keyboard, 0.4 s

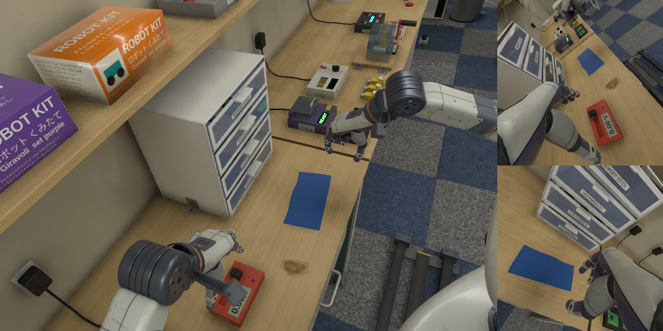R 170 617 623, 0 100 0, -86 0 51, 35, tips 15 13 124, 15 81 125, 6 44 75, -9 40 66, -22 39 59. L -112 592 302, 0 100 0, -38 0 -92, 96, tips 15 12 123, 21 -106 124, 4 -106 125, -13 -107 122, -28 -104 102. Base. Camera 1585, -8 71 70, 99 11 0

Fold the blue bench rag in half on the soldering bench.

esc
